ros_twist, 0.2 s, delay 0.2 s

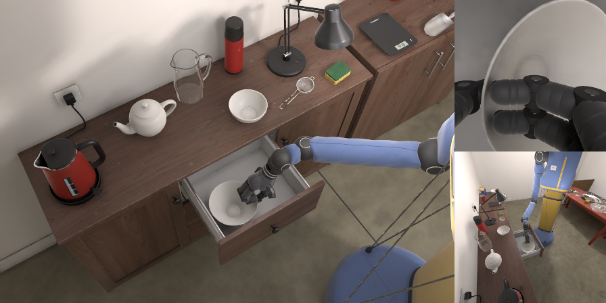R 718 -99 669, 41 32 -85, 73 45 52, 1, tips 0 -45 177, 15 -22 142, -15 -21 144. Camera 605 650 2310, 12 -50 -86, -97 -23 0

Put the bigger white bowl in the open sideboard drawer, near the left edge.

twist: {linear: {x: 0.001, y: 0.001, z: -0.017}, angular: {x: 0.00, y: 0.00, z: 0.00}}
gripper: {position: 0.000}
thumb: {thumb_x: 0.000, thumb_y: 0.000, thumb_z: 0.000}
index: {index_x: 0.000, index_y: 0.000, index_z: 0.000}
middle: {middle_x: 0.000, middle_y: 0.000, middle_z: 0.000}
